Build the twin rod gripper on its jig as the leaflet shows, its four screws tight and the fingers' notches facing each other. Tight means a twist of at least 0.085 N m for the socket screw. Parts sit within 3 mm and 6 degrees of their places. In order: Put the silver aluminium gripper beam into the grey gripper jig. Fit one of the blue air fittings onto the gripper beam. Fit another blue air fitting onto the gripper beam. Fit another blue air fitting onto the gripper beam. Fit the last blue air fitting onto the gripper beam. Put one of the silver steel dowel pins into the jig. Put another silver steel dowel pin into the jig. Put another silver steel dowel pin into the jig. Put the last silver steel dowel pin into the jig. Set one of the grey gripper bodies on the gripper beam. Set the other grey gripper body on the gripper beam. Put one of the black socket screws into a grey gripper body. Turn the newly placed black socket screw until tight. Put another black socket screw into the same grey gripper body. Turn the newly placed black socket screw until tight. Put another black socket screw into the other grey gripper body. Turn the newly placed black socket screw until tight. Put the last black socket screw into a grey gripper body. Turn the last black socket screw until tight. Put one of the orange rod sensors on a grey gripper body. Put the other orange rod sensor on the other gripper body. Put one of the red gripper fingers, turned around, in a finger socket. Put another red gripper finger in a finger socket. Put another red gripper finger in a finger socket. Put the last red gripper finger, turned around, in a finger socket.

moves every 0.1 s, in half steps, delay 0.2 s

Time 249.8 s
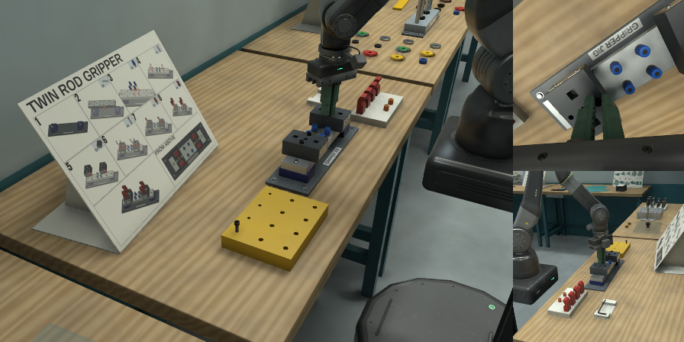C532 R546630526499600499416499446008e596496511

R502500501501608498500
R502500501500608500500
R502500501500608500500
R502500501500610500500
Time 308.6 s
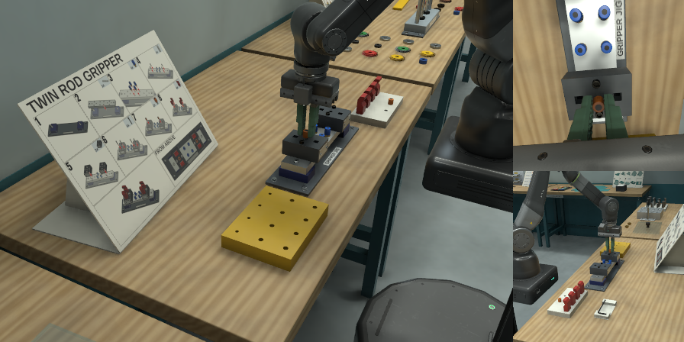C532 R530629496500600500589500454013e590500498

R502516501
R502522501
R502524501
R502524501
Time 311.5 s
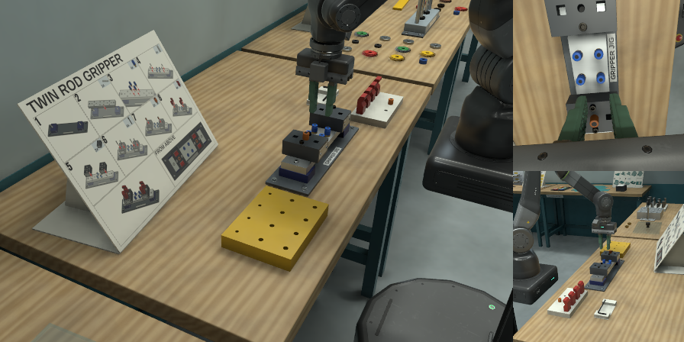C532 R543620511500600499589500454026e606492507

R576508592
R575512594
R573516593
R574520591
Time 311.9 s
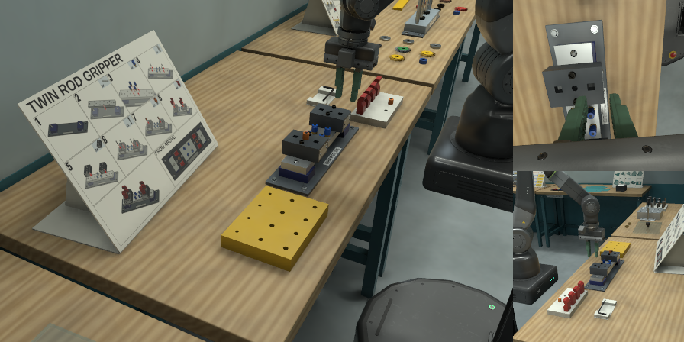C532 R560621532500600499589500454026e615490514

R574522591
R574526591
R572530591
R571536588
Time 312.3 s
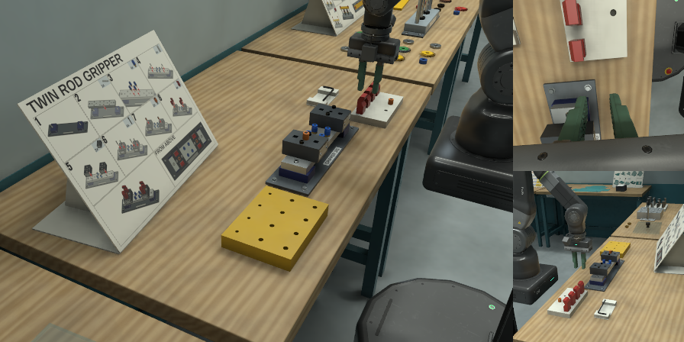C532 R576626552499600499589500454026e616490521

R570542586
R557548573
R539554552
R522552529
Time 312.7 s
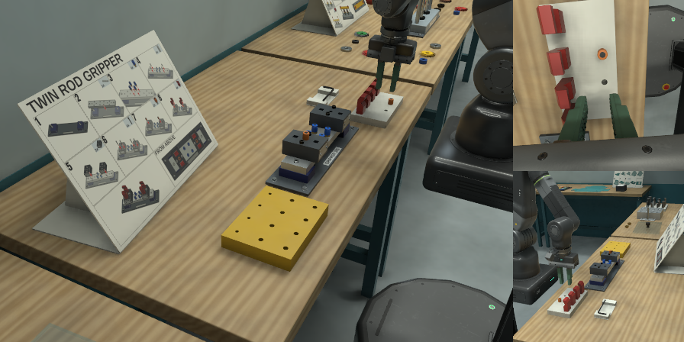C532 R592634570499600499589500454026e610494535

R509542510
R502526501
hold
R501502498
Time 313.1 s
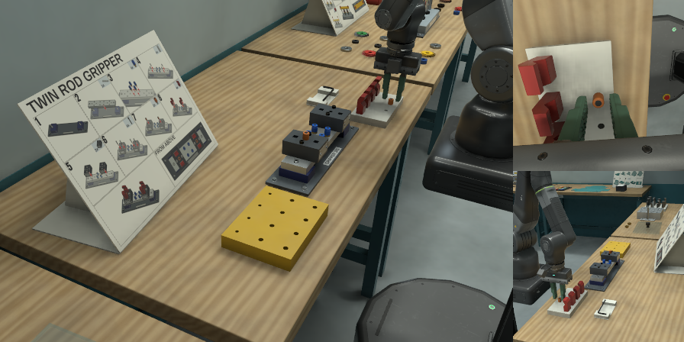C532 R596644575500600499589500454026e603499545

hold
hold
hold
hold
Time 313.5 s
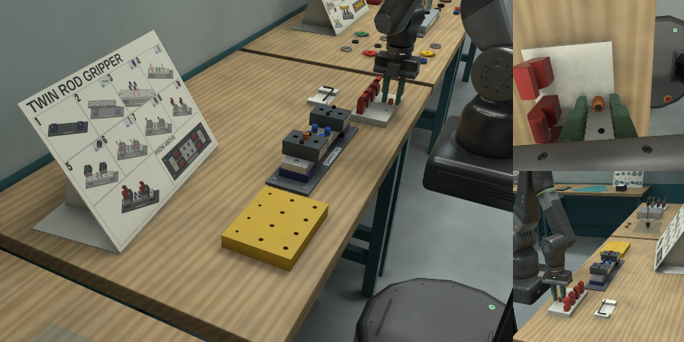C532 R596645575500600500589500454026e603499546

hold
hold
R499498497500500500474
hold
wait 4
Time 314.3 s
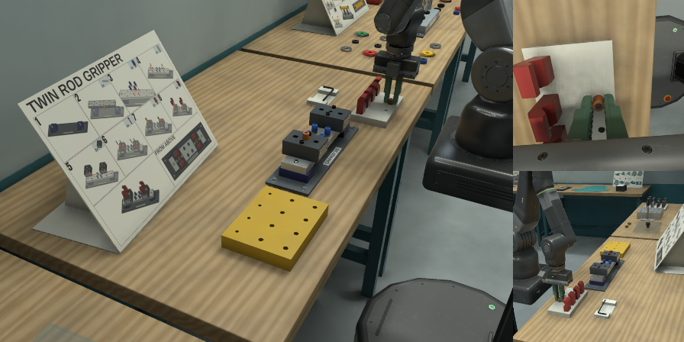C532 R595645575500600500589500454013e603499545

R502490501
R502474501
R491456489
R475444474
R454444455
R436448440
